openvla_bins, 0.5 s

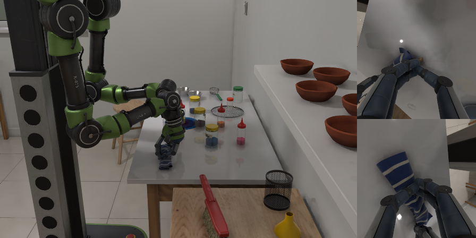R -66 149 1516, -41 83 37, -89 -46 5, 0, tips 0 -3 145, 12 5 147, -12 3 146. L -32 104 1639, -15 99 6, 73 7 68, 0, tips 0 1 143, 12 -2 145, -12 -3 146. Base. Camera 728, -1 -93 -37

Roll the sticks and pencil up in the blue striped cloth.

128 128 128 128 128 128 0 128 128 128 128 128 128 128 128 128 127 130 129 128 128 128 0 128 128 128 128 128 128 128 128 128 128 128 128
